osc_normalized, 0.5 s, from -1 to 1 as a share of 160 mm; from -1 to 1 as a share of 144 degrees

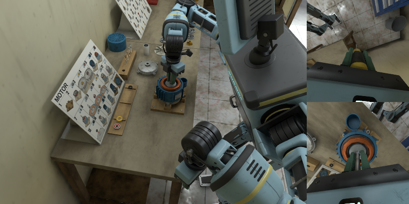R 369 -200 147, 1 0 -100, -58 82 0, 17. L 393 351 256, 0 0 -100, 77 64 0, 29. Base. Camera 531 641 927, -6 -67 -74, -100 9 1

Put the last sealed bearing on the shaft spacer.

[-0.002, -0.002, -0.001, 0.000, -0.001, 0.000, 0.42, 0.000, 0.000, 0.000, 0.000, 0.000, 0.000, 1.00, 0.000, 0.000, 0.000]
